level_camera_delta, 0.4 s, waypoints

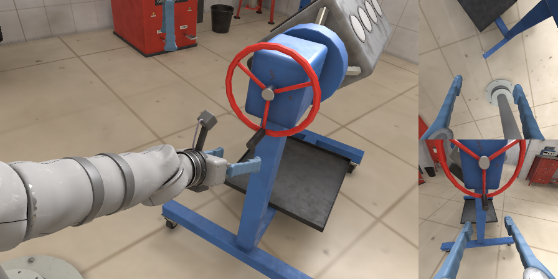R 89 454 510, 60 44 67, 80 -23 -56, 80. L -95 324 874, 0 100 0, 19 0 -98, 124. Camera 1271, 4 62 79, 100 -7 0

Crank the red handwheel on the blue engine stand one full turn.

R489500485500499501500 L500500500500500500500
